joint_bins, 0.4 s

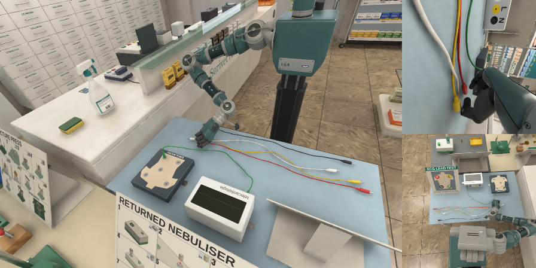R joints 38 68 -90 125 -18 -82 50, 415 -321 12, 26 -74 -62, 95 32 0, 11, tips 18 28 107, 17 66 108, 6 44 74, -10 40 66, -21 39 59. Torso joints 709. Base. Camera 965 116 669, -61 -45 -66, -51 85 -12

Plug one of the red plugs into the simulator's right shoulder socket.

126 125 127 126 126 126 129 29 128 128 128 128 128 128 128 128 128 128 128 128 128 128 128 128 128 128 128
